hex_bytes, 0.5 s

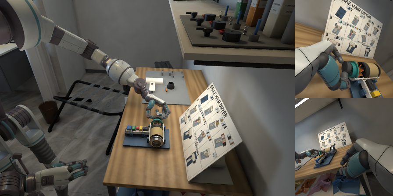R -271 661 481, 40 50 77, 92 -25 -32, 6, tips 22 45 153, 30 71 155, 6 71 154. L 72 680 794, -4 55 -84, -100 0 4, 21, tips 24 -28 133, 25 -85 135, 9 -54 86. Base. Camera 728, 1 56 83, 100 -2 0

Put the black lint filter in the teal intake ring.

800800800800800800F268008008008008008008008008007E082485683987F7DFDAB8027F080780180E7FD800800800800800800
